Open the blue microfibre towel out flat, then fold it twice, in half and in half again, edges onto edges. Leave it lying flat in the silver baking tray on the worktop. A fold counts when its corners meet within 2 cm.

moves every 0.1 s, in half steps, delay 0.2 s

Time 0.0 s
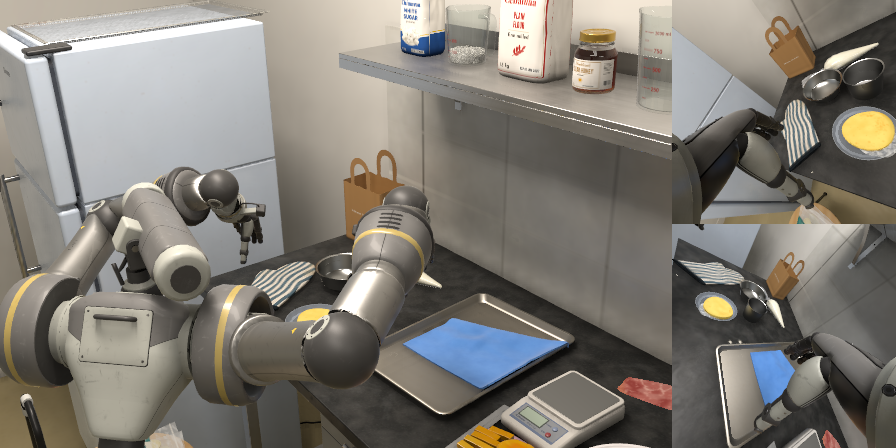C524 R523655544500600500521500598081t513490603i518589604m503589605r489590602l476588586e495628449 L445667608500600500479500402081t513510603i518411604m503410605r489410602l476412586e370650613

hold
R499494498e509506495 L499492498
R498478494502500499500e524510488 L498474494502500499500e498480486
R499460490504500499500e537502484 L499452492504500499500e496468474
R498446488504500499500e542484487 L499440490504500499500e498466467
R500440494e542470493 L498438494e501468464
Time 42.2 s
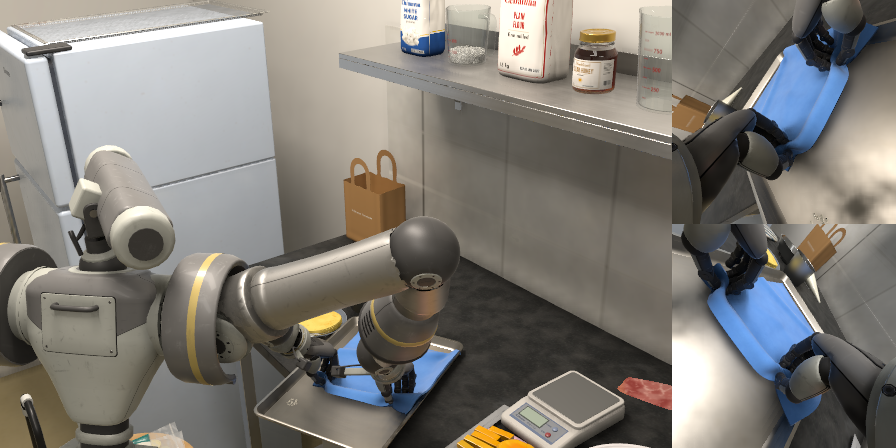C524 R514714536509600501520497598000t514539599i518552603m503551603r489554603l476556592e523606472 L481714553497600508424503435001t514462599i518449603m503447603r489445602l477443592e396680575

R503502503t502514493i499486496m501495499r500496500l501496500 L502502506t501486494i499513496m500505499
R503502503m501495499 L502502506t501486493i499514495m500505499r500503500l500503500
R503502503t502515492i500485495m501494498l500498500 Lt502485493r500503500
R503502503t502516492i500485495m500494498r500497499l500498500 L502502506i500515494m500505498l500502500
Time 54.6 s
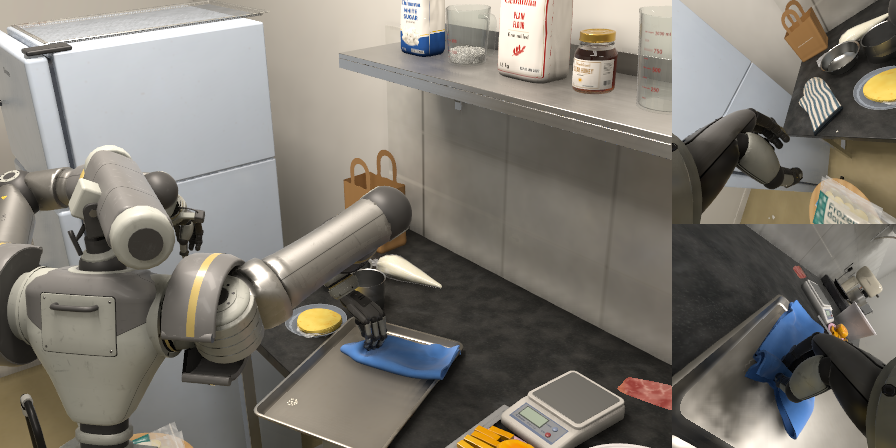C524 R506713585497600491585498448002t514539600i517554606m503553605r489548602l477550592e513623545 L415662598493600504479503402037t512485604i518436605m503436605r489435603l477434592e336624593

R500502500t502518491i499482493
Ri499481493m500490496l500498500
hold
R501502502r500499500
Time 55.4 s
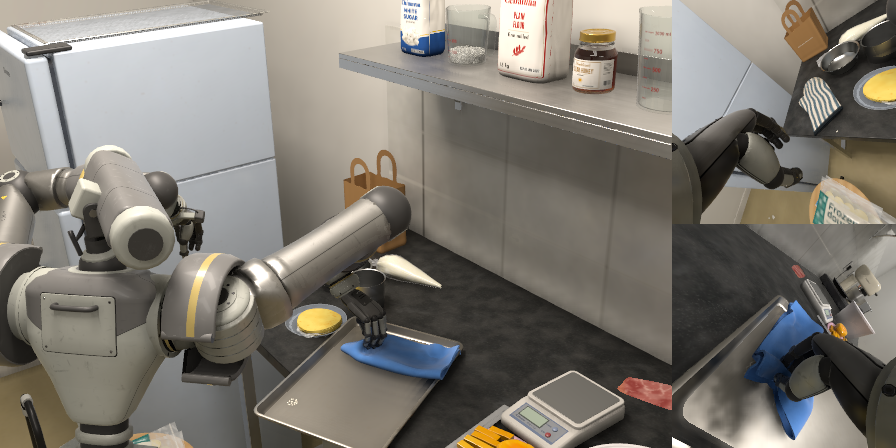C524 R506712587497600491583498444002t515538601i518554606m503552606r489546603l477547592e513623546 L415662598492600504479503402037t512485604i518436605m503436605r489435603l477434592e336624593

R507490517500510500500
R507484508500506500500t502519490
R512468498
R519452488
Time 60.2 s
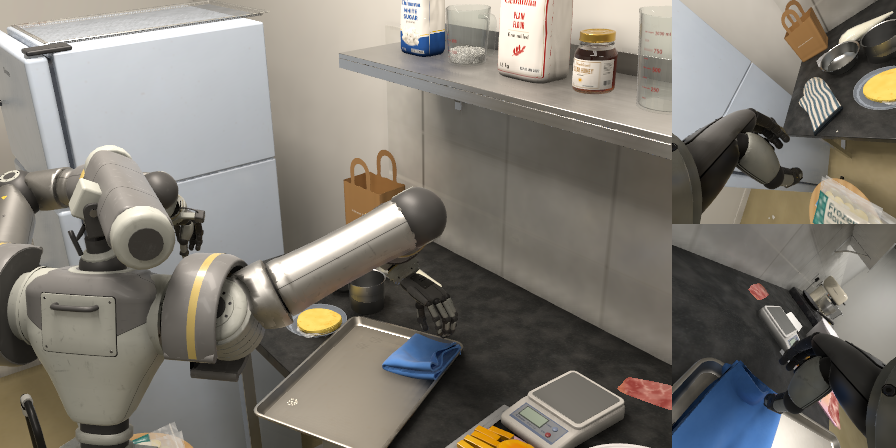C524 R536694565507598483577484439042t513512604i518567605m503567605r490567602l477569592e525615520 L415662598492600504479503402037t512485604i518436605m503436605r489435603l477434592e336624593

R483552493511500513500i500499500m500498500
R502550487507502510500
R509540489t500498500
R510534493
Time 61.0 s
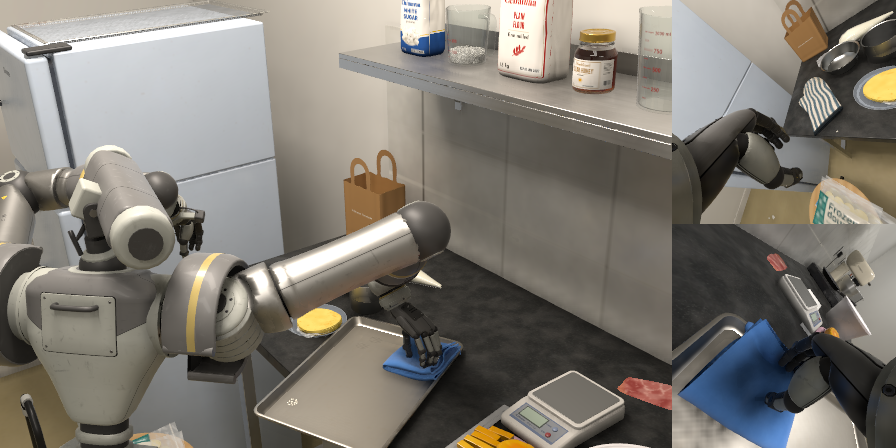C524 R530711564496600491578498437038t513514604i518564605m503565605r490566602l477567592e527621521 L415662598492600504479503402037t512485604i518436605m503436605r489435603l477434592e336624593

Ri500501500
R501504502500502500500
R499504504500506500500m500501500
R498502507500510500500i500501501m500502501
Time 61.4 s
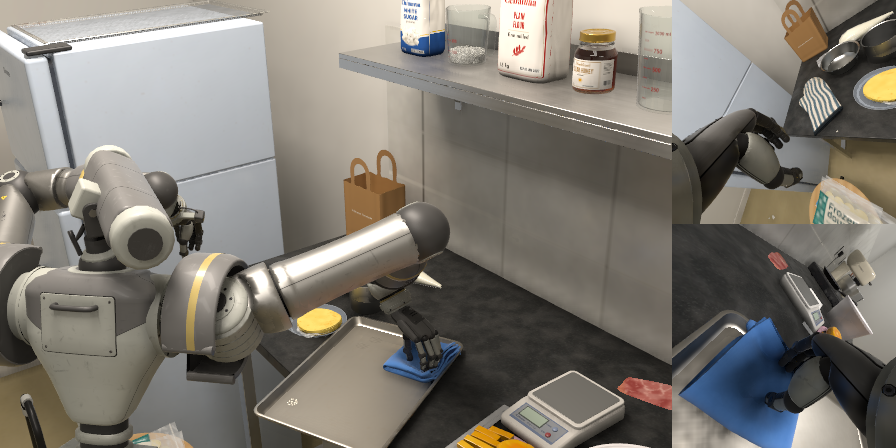C524 R530712564496600491578497437038t513514604i518565605m503564605r490566602l477567592e526622521 L415662598493600504479503402037t512485604i518436605m503436605r489435603l477434592e336624593

R500502506500510500500
R499502504
R501500502
R501490502501502502500t500499501
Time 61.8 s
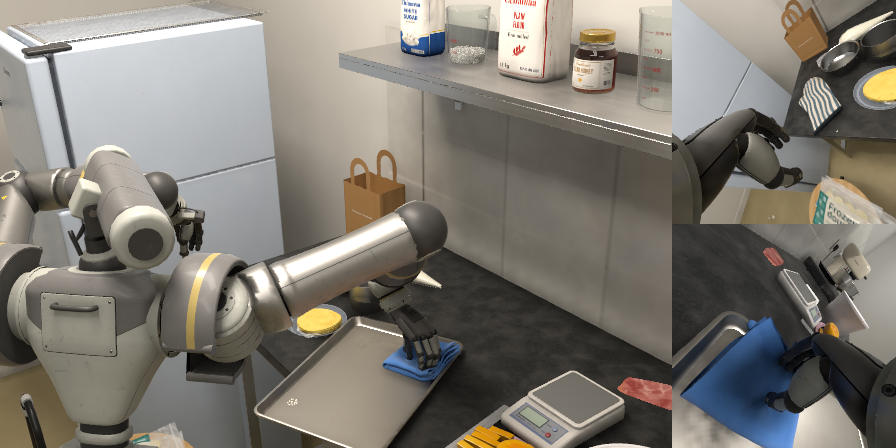C524 R530712565496600491574497433038t512514604i518565606m503565606r490566602l477567592e526622523 L415662598492600504479503402037t512485604i518436605m503436605r489435603l477434592e336624593

R500474500t500498501
R500452500m500501500
R500438500t501500500m500500499
R498456501t500501499
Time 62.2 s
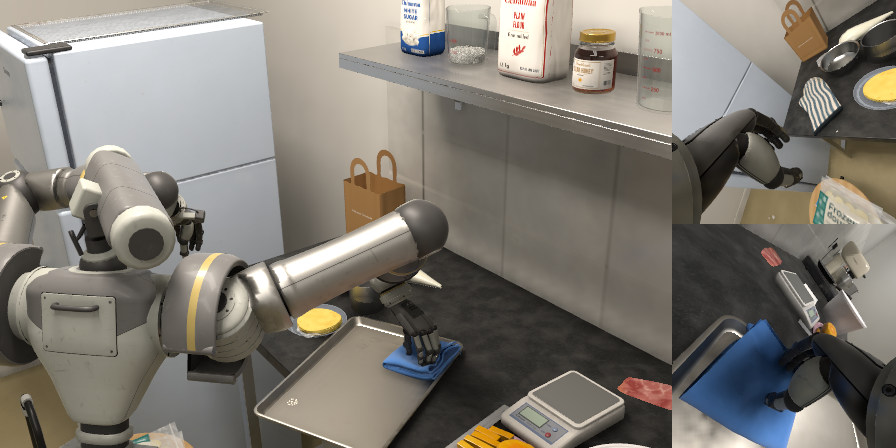C524 R530707566495600492574498432040t512513605i518565606m503566606r490566602l477567592e526620521 L415662598492600504479503402037t512485604i518436605m503436605r489435603l477434592e336624593

Rm500499500
hold
hold
R494490513501474496500i500499499m500499500r500499500l500499500
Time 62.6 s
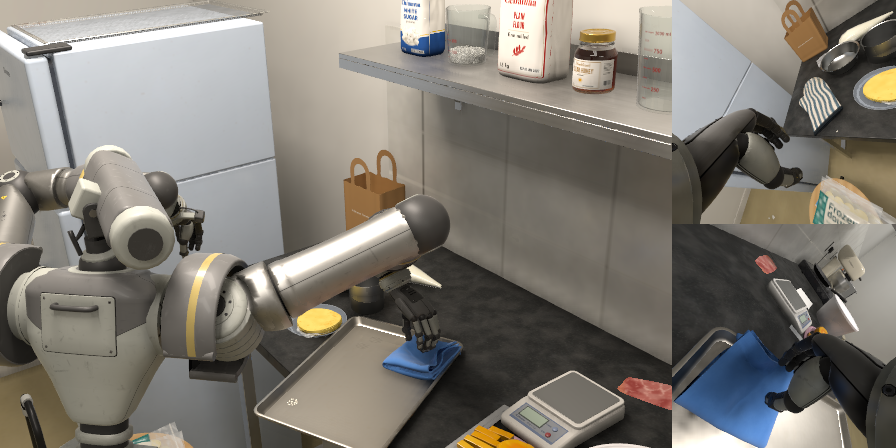C524 R530701566495600492574498432039t512514604i518565606m503565605r490566602l477567592e526618519 L415662598492600504479503402037t512485604i518436605m503436605r489435603l477434592e336624593

R488480527502448493500t500501500i500498499e497486497
R482476535502436493500t500504500i500496499m500499499
R481476540500436494500t500501500i500499500m500499500r500499500
R481478546500436494500t500502500i500499500m500499500r500499500l500499500
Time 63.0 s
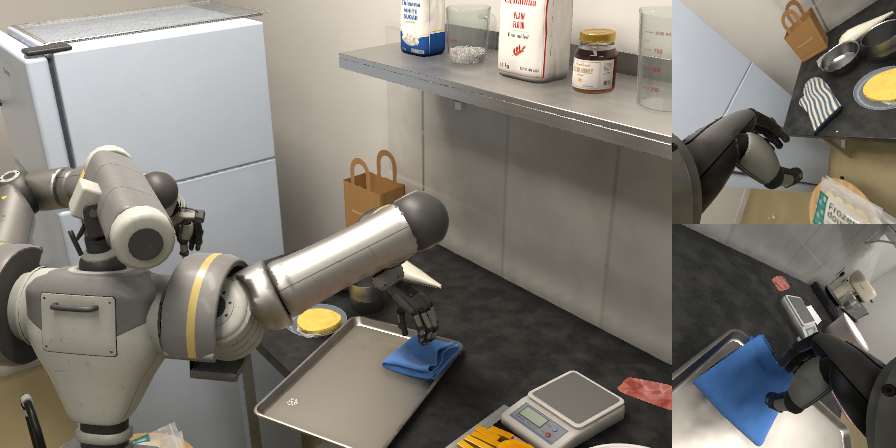C524 R528698570501600492590495457036t512515604i518563605m503564605r490565602l477566592e525615519 L415662598493600504479503402037t512485604i518436605m503436605r489435603l477434592e336624593

R482480550502436493500t501507499i500497500m500497500r500498500l500498500
R485490551503436495500t500501500i500500501m500499500
R489498552503438495500t500505500i500498500m500498500
R492504553502438493500t500497501i500501500m500501500
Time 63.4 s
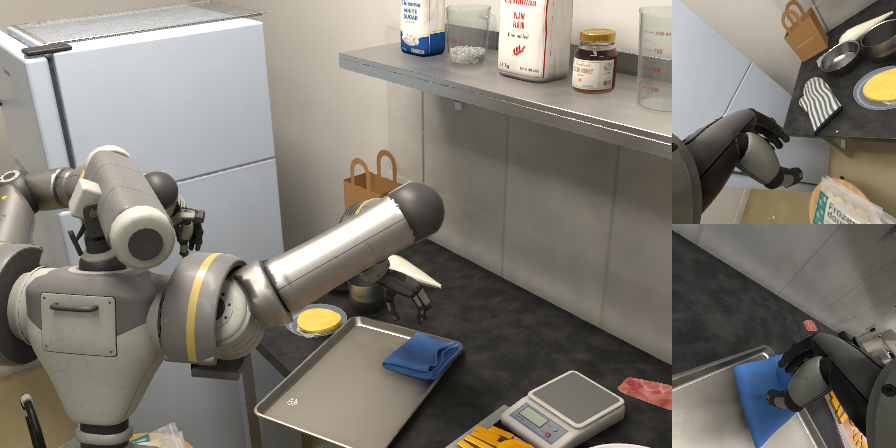C524 R525694579509599494600491497030t513519604i518561605m503562605r490564602l477565592e524612519 L415662598493600504479503402037t512485604i518436605m503436605r489435603l477434592e336624593

R492510553502436493500
R493518551502436493500m500501500
R497524545503438495500t500498500
R500534534503438495500
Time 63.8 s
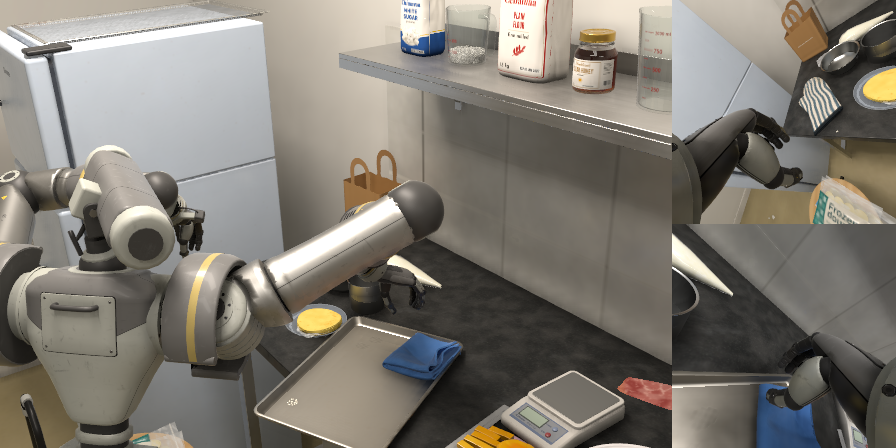C524 R523695591514599501590487542032t513518605i518562605m503563605r490563602l477565592e524612520 L415662598493600504479503402037t512485604i518436605m503436605r489435603l477434592e336624593

R502540520501438496500
R504538511501450496500
R504530505501464497500
R503518501501480497500
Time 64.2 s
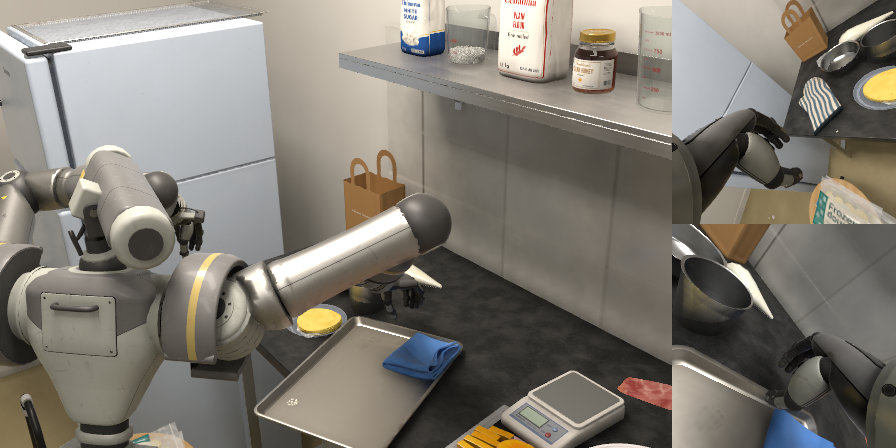C524 R523702597516598508561483577034t513516605i518562605m503563605r490563602l477565592e526616517 L415662598492600504479503402037t512485604i518436605m503436605r489435603l477434592e336624593

hold
hold
hold
R500518500t500501500r500498500l500498500
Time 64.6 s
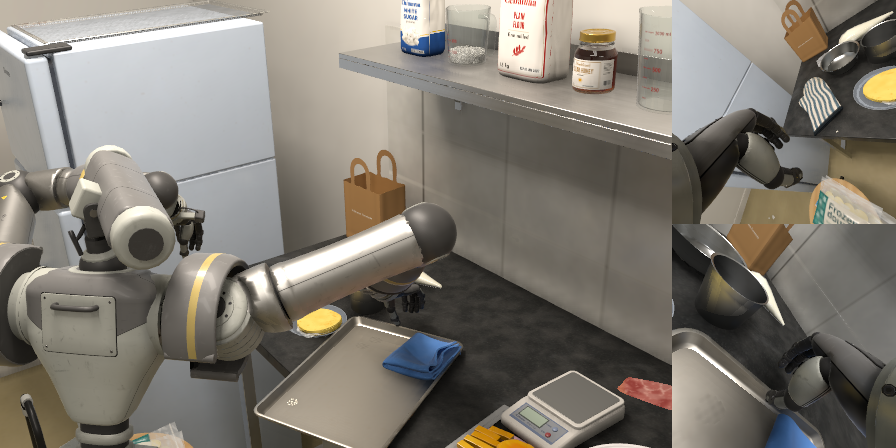C524 R523705598517598511551482584034t513516605i518562605m503563605r490563602l477565592e528619514 L415662598493600504479503402037t512485604i518436605m503436605r489435603l477434592e336624593

R499534498t500507499i500497500m500498500r500495500l500495500
R499536498t500502500i500499500m500499500r500499500l500499500
R500528500t500504500i500496500m500496500r500497500l500498500
R500516500t500503500i500495500m500495500r500496500l500496500
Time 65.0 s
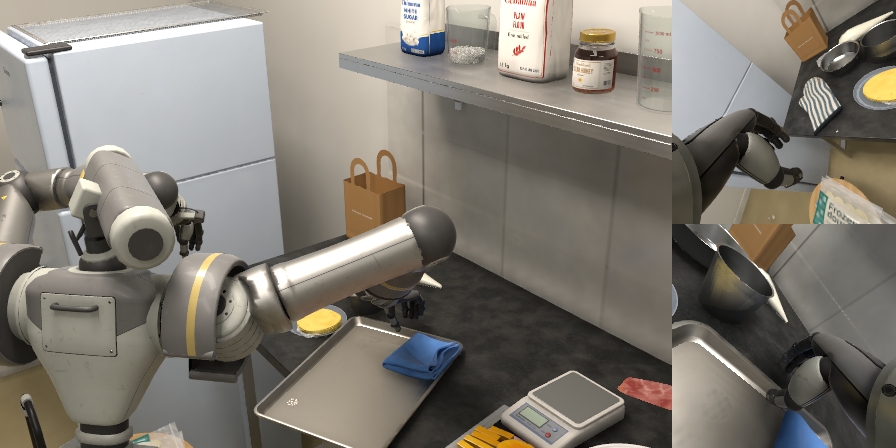C524 R523710598517598511551482584029t513519604i518561605m503562605r490560602l477561592e528621516 L415662598492600504479503402037t512485604i518436605m503436605r489435603l477434592e336624593

R500508500t500504500m500495500
Ri500499500m500499500r500497500
R500502500t501510497i500495498m500498499
Rt500499500i500499500m500499500r500499500l500498500
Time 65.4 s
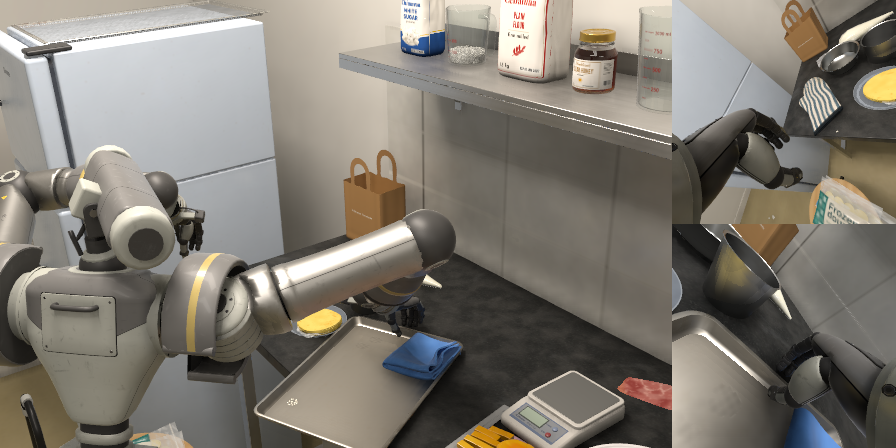C524 R523713598517598511551482584021t513523604i518556605m503557605r490556602l476558592e528623517 L415662598492600504479503402037t512485604i518436605m503436605r489435603l477434592e336624593

Rt499501500i500497500m500496500r500496500l500495500
Rt499500501r500495500l500494500
Ri500496500m500495500r500495500l501494500
Rt500503500m500495500r500495500l501494500
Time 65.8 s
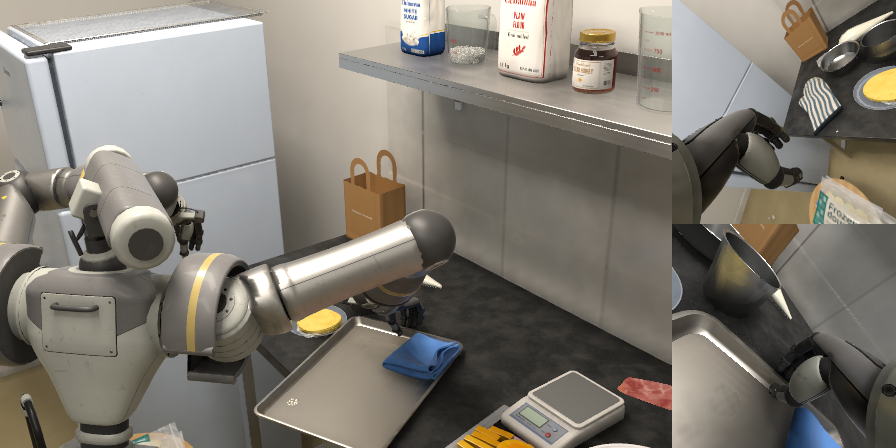C524 R523713598517598511551482584016t513525604i517553605m503554605r490553602l476554592e528623517 L415662598492600504479503402037t512485604i518436605m503436605r489435603l477434592e336624593

Rt500503500i500496500m500495500r500495500l500494500
Rt500503500i500496500m500495500r500495500l500494500
Rt500498500i500496500m500495500r500500499
Ri500496500m500501500r500501499
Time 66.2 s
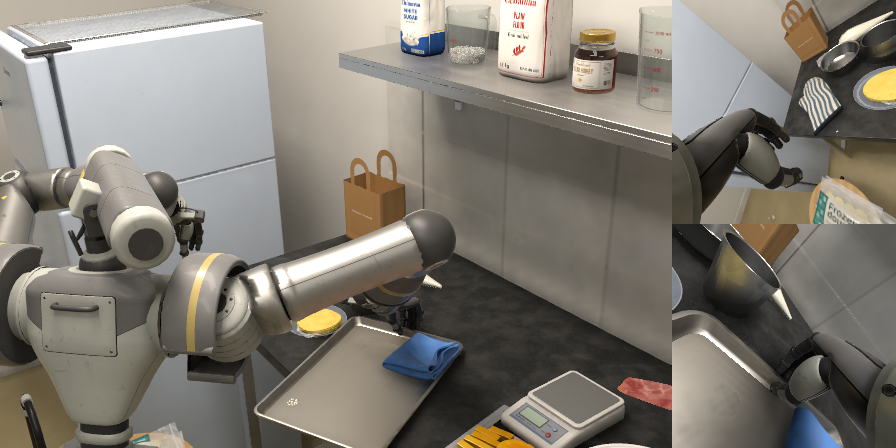C524 R523713598517598511551482584009t513528604i517549605m503549605r489548603l477547592e528623517 L415662598492600504479503402037t512485604i518436605m503436605r489435603l477434592e336624593

Rt501508498i500497499m500498499r500498499l500500499
Rt502520493i499492496m500495497r500498499
Rt503529487i499486493m501491496r501497499l500501500
Rt504528486i499485492m501491495r501496498
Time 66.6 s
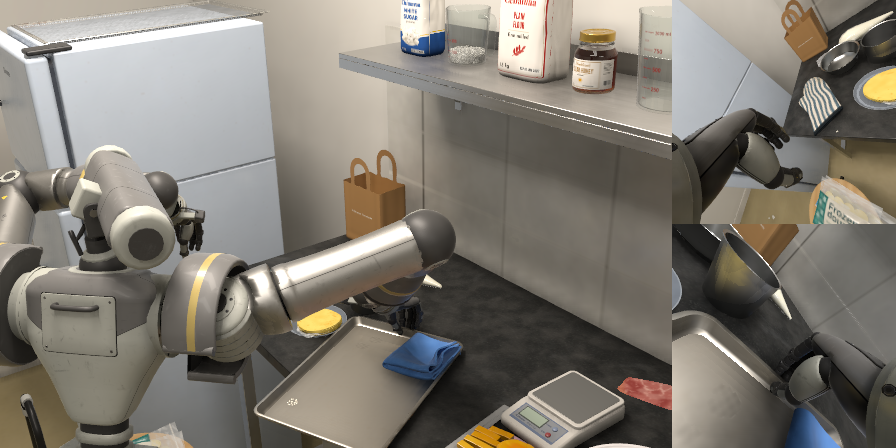C524 R523713598517598511551482584007t513529604i518547605m503548606r489548602l477544591e528623517 L415662598492600504479503402037t512485604i518436605m503436605r489435603l477434592e336624593

R502500499t504527487i499484493m501490495
R516500503500502500500l500499500
R532500507500506500500r500497499
R549500510501508502500i503484493r500499500
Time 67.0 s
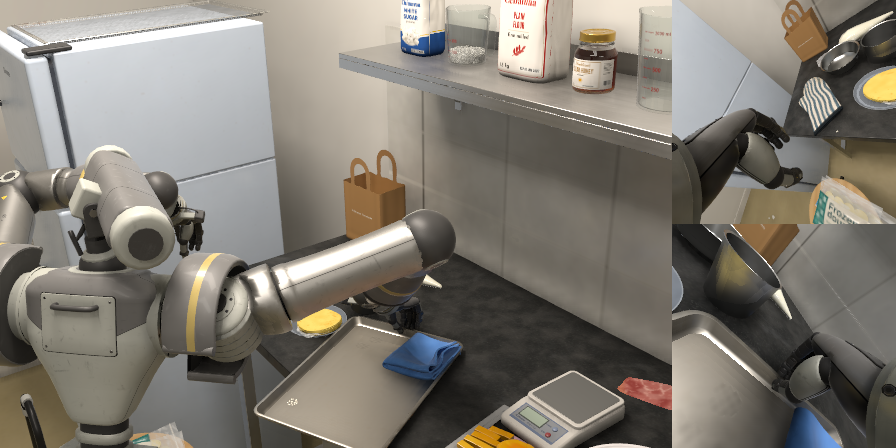C524 R523713598517598511551482584004t513531604i513547604m504548605r490547601l477545592e528623517 L415662598493600504479503402037t512485604i518436605m503436605r489435603l477434592e336624593

R561500514501510502500
R570500516502512499500
R574502516502512499500
R576502516500512500500
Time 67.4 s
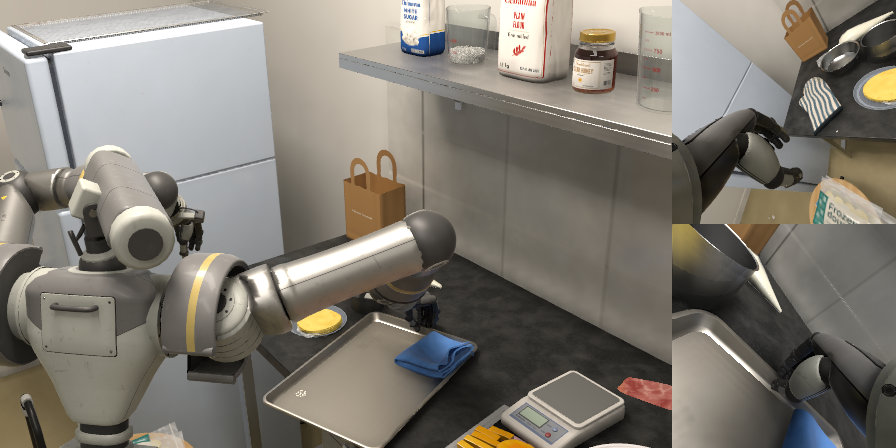C524 R534713600517598509556483581004t513531604i515547605m504547605r490546601l477544592e528623517 L415662598493600504479503402037t512485604i518436605m503436605r489435603l477434592e336624593

R579500517500514500500
R579500517499514498500
R578502515501512497500t502527486i502483492e490504528
R576502514502512499500
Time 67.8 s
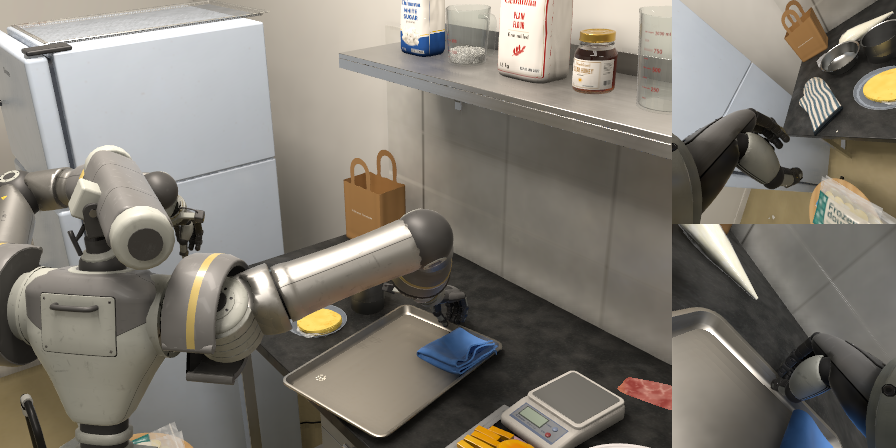C524 R553713603518598507565483574003t514531604i515547605m504547605r490545601l477544592e527624521 L415662598493600504479503402037t512485604i518436605m503436605r489435603l477434592e336624593

R578502513500514500500
R578502513500514500500
R576502514500512500500t501526487
R575502512500512500500
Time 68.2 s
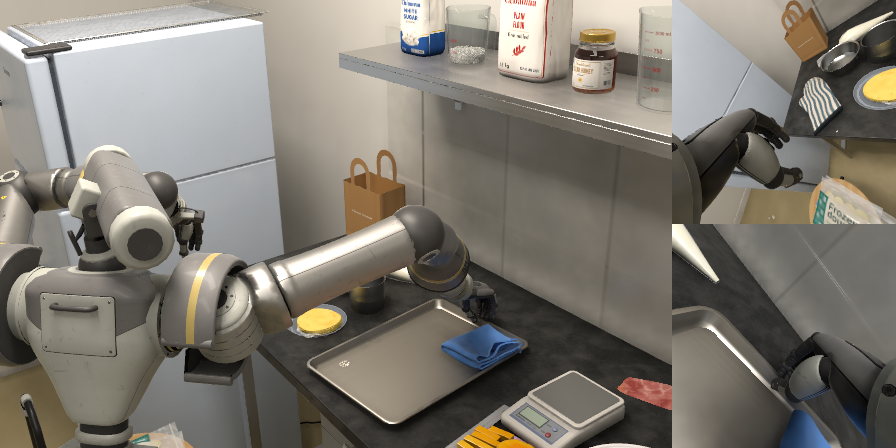C524 R569713606518598506571482568003t514532603i515548605m504547605r490545601l477544592e524626528 L415662598493600504479503402037t512485604i518436605m503436605r489435603l477434592e336624593

R575502512499512498500
R569502512501512497500
R561502512502510499500
R549502510500508500500
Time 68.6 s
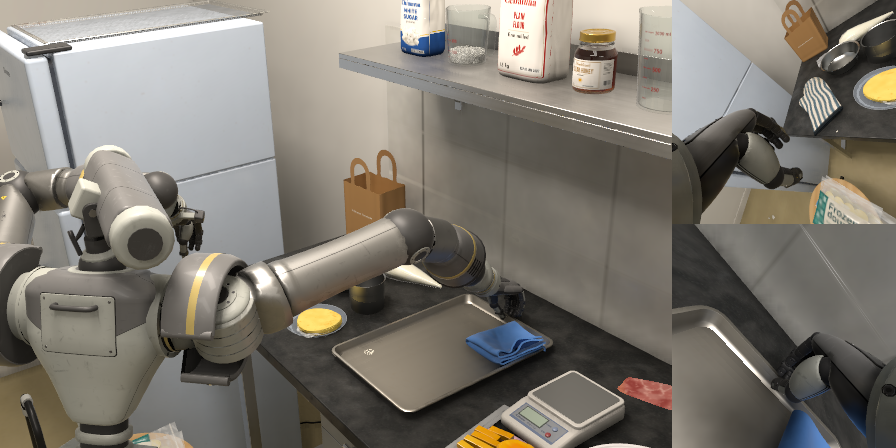C524 R584713608519598504577482561003t514532604i515548605m504547605r490545601l477544592e521632536 L415662598493600504479503402037t512485604i518436605m503436605r489435603l477434592e336624593

R535502506500506500500
R520502502
Rt499520492i501485494m500493497
Rt500507498i501495499m500498499
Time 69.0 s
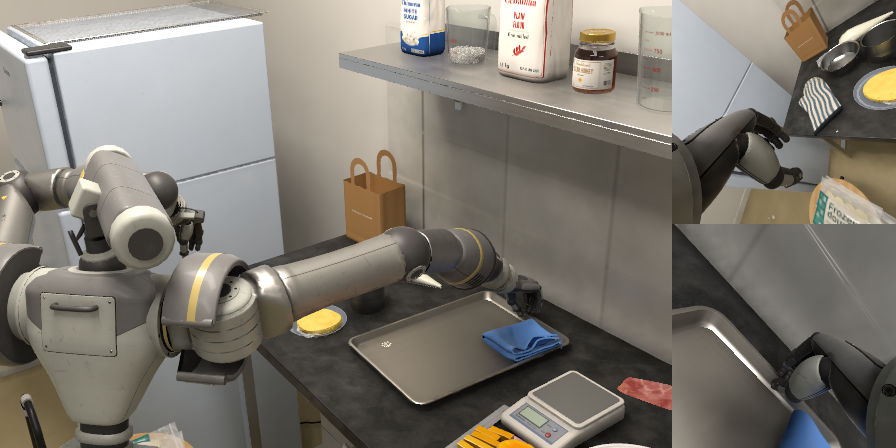C524 R591713609519598504580483558003t514532604i515548605m504547605r490545601l477544592e520640538 L415662598493600504479503402037t512485604i518436605m503436605r489435603l477434592e336624593

R501502502t500499500i501500500m500501500
Ri501501500r500501500l500501500
Rt500500499r500502500l500502500
Ri499501500m500501500
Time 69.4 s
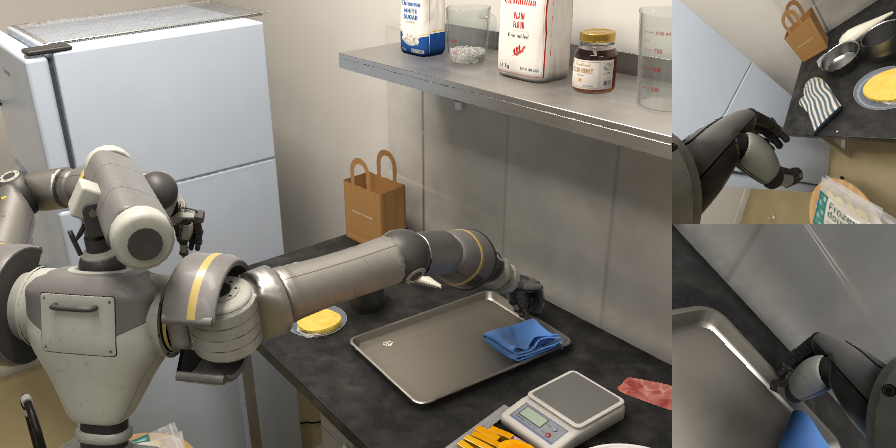C524 R592713609519598504580482558007t514529604i516549606m504548605r490546601l477544592e520641539 L415662598493600504479503402037t512485604i518436605m503436605r489435603l477434592e336624593

R500500500t500499500i499502500m500502500r500502500l500503500
R500496500t500497500i499504499m500504500r500504500l500504500
R500492500
Ri500502500
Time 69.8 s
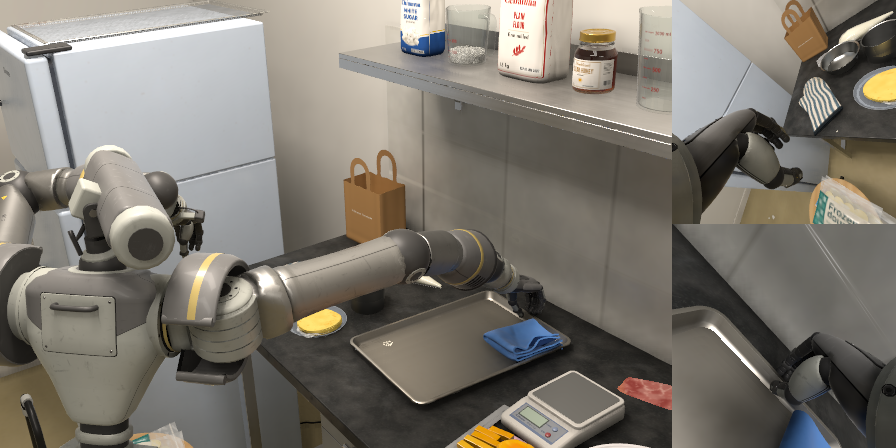C524 R592713609519598504579482558010t514528604i515551605m504550605r490549601l477547592e520641538 L415662598492600504479503402037t512485604i518436605m503436605r489435603l477434592e336624593

R500496500i501501501m500501500r500502501l500505500
Rt499499501i502500501m500501500r500503501l500506500
Ri502500500l500506500
R500498500t499498501i502502500m500503500r500504500l500505500
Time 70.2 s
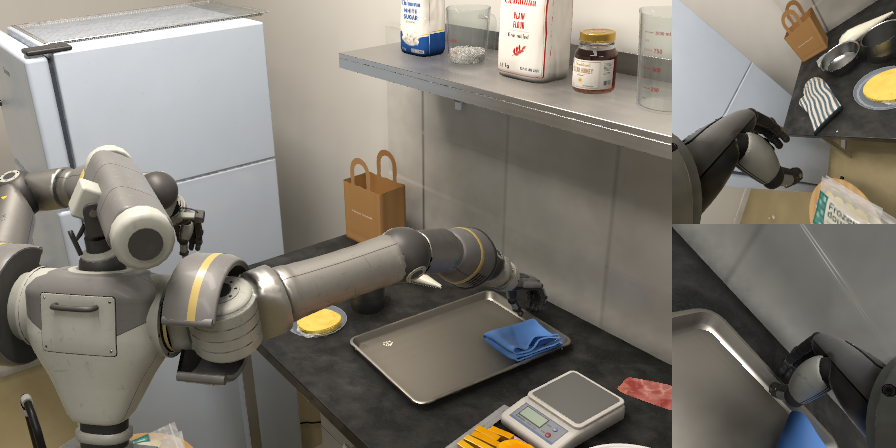C524 R592712609519598504579482558015t514526604i516553605m504553605r490552602l477553592e521640538 L415662598492600504479503402037t512485604i518436605m503436605r489435603l477434592e336624593

R499480498498496501500t500497500i501503500l500504500
R497458497497492503500t500499500i501502500m500501500r500501500l500501500
R491436492497490503500t500496500i500504500m500503500r500504500l500503500
R483424485497490503500t500499500i500501500m500501500r500501500l500501500
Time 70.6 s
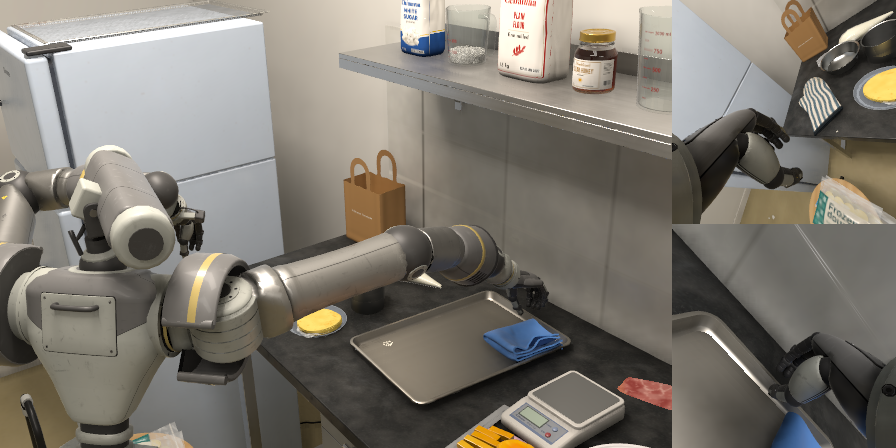C524 R592709609519598503578483560019t513523605i517555605m504555605r490556602l477558592e521639537 L415662598492600504479503402037t512485604i518436605m503436605r489435603l477434592e336624593

R468420470497492503500t500496500i500504500m500504500r500504500l500504500
R453424458497492503500t500499500i500501500m500501500r500501500l500501500
R444432449497490503500t500496500i500504500m500504500r500504500l500504500e514424414
R438440444497490503500t500499500i500501500m500501500r500501500l500501500
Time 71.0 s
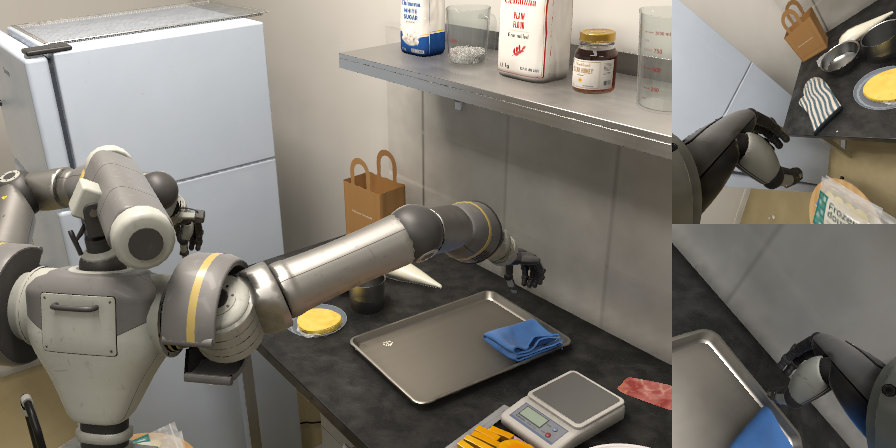C524 R587693605517599502575486565025t513521605i518558605m504558605r490559602l476560592e525625528 L415662598492600504479502402037t512485604i518436605m503436605r489435603l477434592e336624593

R436444443497492503500t500496500i500504500m500504500r500504500l500504500
R435446441495492504500t500499500i500501500m500501500r500501500l500501500
R435448441495490504500t500496500i500504500m500504500r500504500l501504500
R436448438495490506500t500499500i500501500m500501500r500501500l501501500
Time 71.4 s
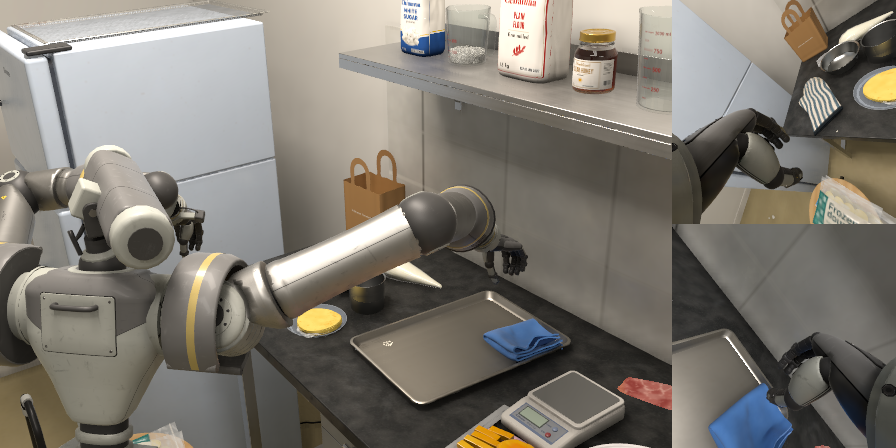C524 R573680593515599502570488570031t513518605i518561605m504561605r490562602l476563592e527612508 L415662598492600504479502402037t512485604i518436605m503436605r489435603l477434592e336624593

R438448436495492506500t500496500i500504500m500504500r500504500l500504500e496488413
R438450436495492504500t500499500i500501500m500501500r500501500l500501500e483472421
R441452433495490504500t500496500i500503500m500504500r500504500l500504500e474460424
R444454430495490504500t500499500i500501500m500501500r500501500l500501500e466454427
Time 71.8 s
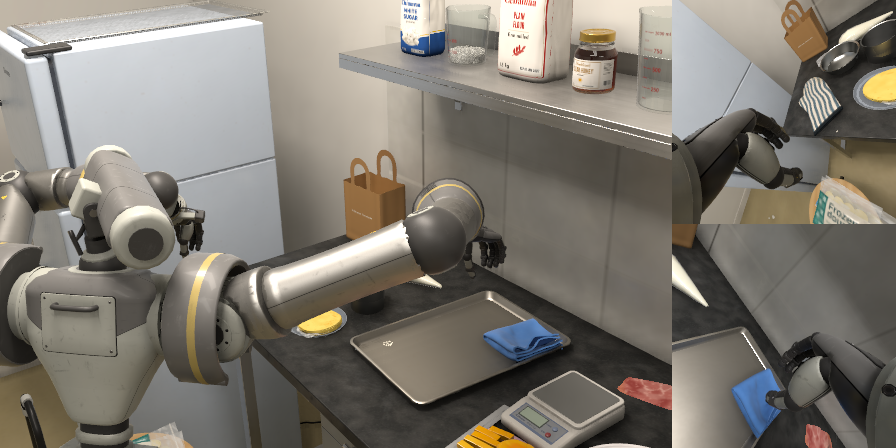C524 R558668579512599500565492576037t512515605i518565605m504565605r490565602l477567592e527608484 L415662598492600504479502402037t512485604i518436605m503436605r489435603l477434592e336624593

R448456428495492504500t500495500i500504500m500504500r500504500l500504500
R452460434495492504500t500499500i500501500m500501500r500501500l500501500
R462468447495492504500t500496500i500504500m500504500r500504500l500503500
R473476460497492503500t500494500i500506500m500506500r500506500l500506500
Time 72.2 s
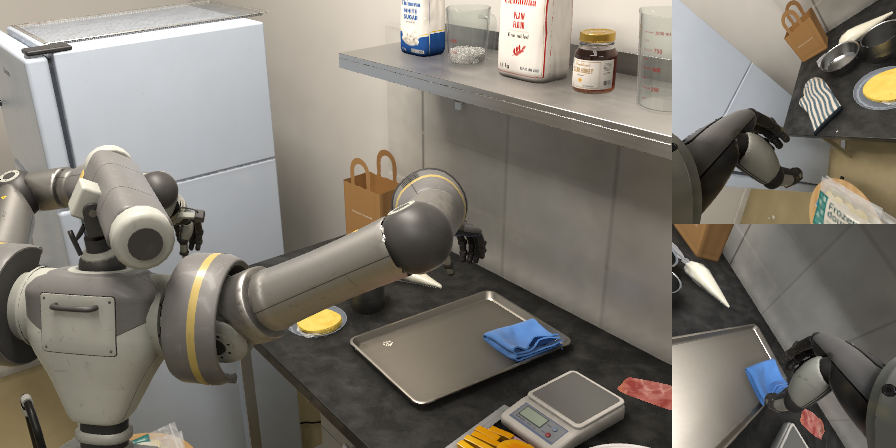C524 R546659564510599499559495580044t512511605i518568605m504568605r490568602l477570592e519599469 L415662598493600504479503402037t512485604i518436605m503436605r489435603l477434592e336624593

R484488478497494503500t500490500i500509500m500509500r500509500l500508499
Rt500489500i500510500m500510500r500510500l500508497
R500500500l500506498
Ri500504500m500504500r500504500
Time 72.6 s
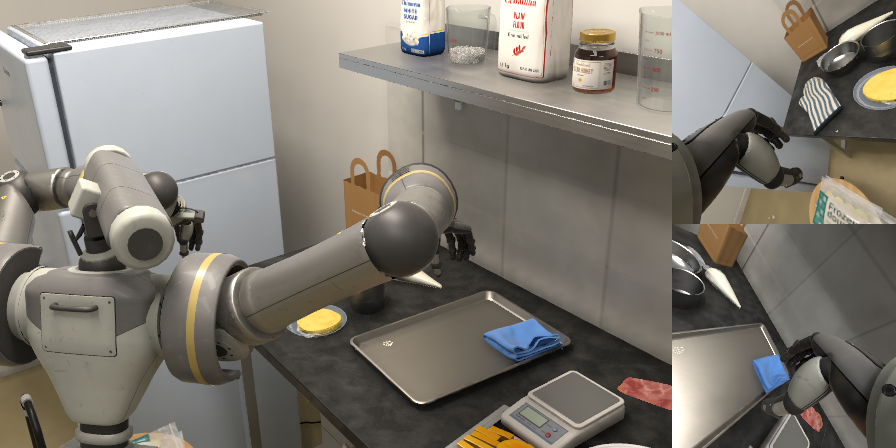C524 R542656559508600497556498583062t512502605i518577606m504577606r490577602l477578591e515597464 L415662598493600504479503402037t512485604i518436605m503436605r489435603l477434592e336624593

hold
hold
hold
hold
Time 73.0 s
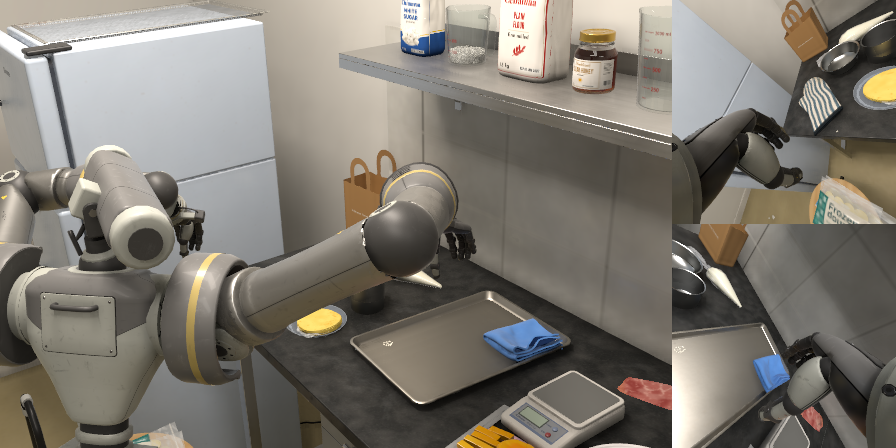C524 R542655559508600497556498583070t512498605i518581606m504580606r490581602l477581589e515597464 L415662598493600504479503402037t512485604i518436605m503436605r489435603l477434592e336624593

hold
hold
hold
hold
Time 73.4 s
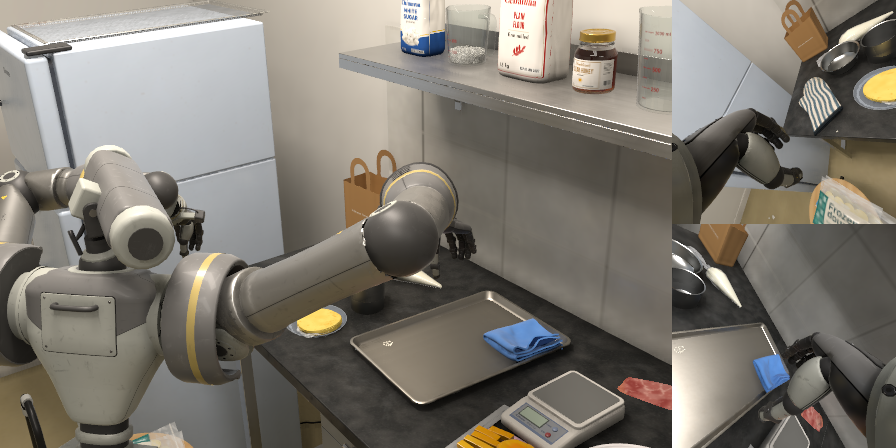C524 R542655559508600497556498583070t512498605i518581606m504580606r490581602l477581589e515597464 L415662598492600504479503402037t512485604i518436605m503436605r489435603l477434592e336624593

hold
hold
hold
hold
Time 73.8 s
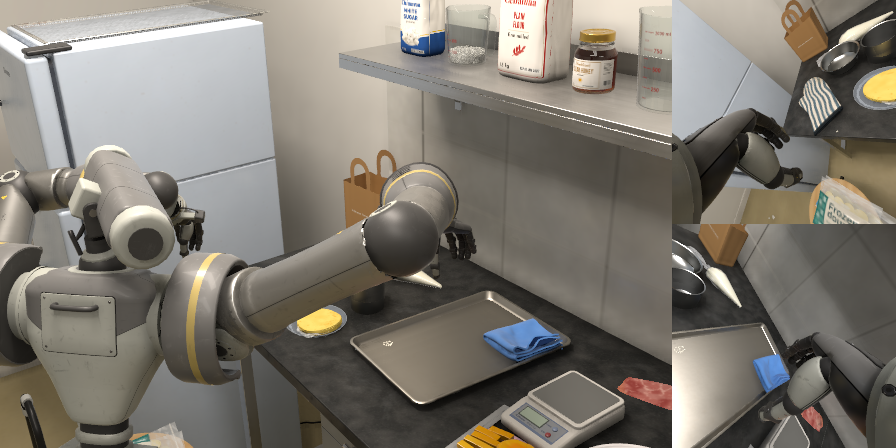C524 R542656559508600497556498583070t512498605i518581606m504580606r490581602l477581589e515597464 L415662598492600504479503402037t512485604i518436605m503436605r489435603l477434592e336624593

hold
